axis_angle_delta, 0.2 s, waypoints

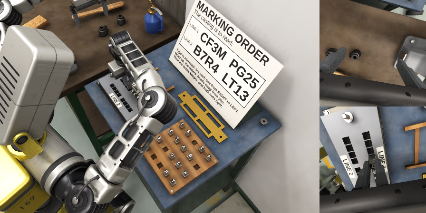R 438 49 66, 0 0 -100, 97 -24 0, 12. L 518 323 164, 0 0 -100, -97 23 0, 110. Base. Camera 52 -487 912, 38 37 -85, 67 -74 -2

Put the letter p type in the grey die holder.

right position: -0.1 -0.1 -0.3; gripper: 0.0
base: 0.0 0.0 0.0
